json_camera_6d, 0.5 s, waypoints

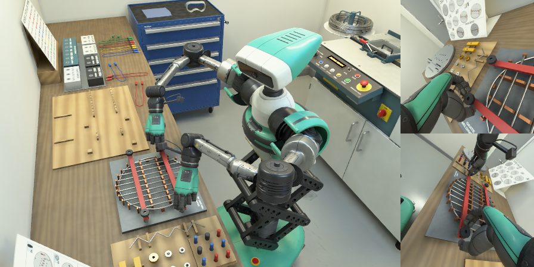R -166 47 1380, -3 77 63, 6 63 -77, 37, tips 15 21 124, 24 73 125, 6 73 125, -10 40 66, -22 39 59. L -63 237 1144, -2 77 64, 19 -62 76, 34, tips 15 -23 124, 24 -72 125, 6 -72 125, -10 -40 66, -22 -39 59. Base. Camera 965, 1 -78 -63
{"right": {"position": [-0.166, 0.047, 1.380], "rotation": [0.998, -0.016, 0.063, 0.059, 0.632, -0.773], "gripper": 0.037, "thumb": [0.015, 0.021, 0.124], "index": [0.024, 0.073, 0.125], "middle": [0.006, 0.073, 0.125], "ring": [-0.010, 0.040, 0.066], "little": [-0.022, 0.039, 0.059]}, "left": {"position": [-0.063, 0.237, 1.144], "rotation": [-0.982, -0.135, 0.135, 0.190, -0.622, 0.760], "gripper": 0.034, "thumb": [0.015, -0.023, 0.124], "index": [0.024, -0.072, 0.125], "middle": [0.006, -0.072, 0.125], "ring": [-0.010, -0.040, 0.066], "little": [-0.022, -0.039, 0.059]}, "base": [0.000, 0.000, 0.000]}

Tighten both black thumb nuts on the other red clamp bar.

{"right": {"position": [-0.166, 0.048, 1.378], "rotation": [0.757, -0.395, 0.521, 0.653, 0.480, -0.585], "gripper": 0.009, "thumb": [0.015, 0.033, 0.123], "index": [0.023, 0.066, 0.125], "middle": [0.006, 0.065, 0.124], "ring": [-0.010, 0.040, 0.064], "little": [-0.021, 0.039, 0.058]}, "left": {"position": [-0.062, 0.237, 1.143], "rotation": [-0.896, 0.267, -0.355, -0.444, -0.566, 0.694], "gripper": 0.009, "thumb": [0.015, -0.030, 0.124], "index": [0.023, -0.063, 0.125], "middle": [0.006, -0.063, 0.125], "ring": [-0.010, -0.040, 0.066], "little": [-0.022, -0.039, 0.059]}, "base": [0.000, 0.000, 0.000]}
